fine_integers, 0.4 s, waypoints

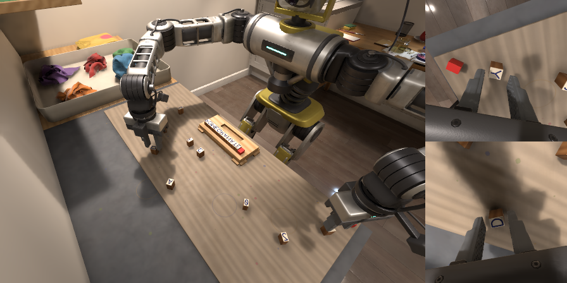R 524 -94 47, 0 0 -100, -59 81 0, 31. L 309 403 69, 0 0 -100, 86 -51 0, 32. Base. Camera 640 348 513, -43 -53 -73, -78 62 2
52413,-9371,4734,-9661,29857,-49,3120,30931,40331,6862,27324,15502,-71,3193,0,0,0

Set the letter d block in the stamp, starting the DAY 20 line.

52389,-9364,3593,-9660,29844,-52,3024,30928,40329,6869,27322,15502,-70,3193,-8,-6,-1
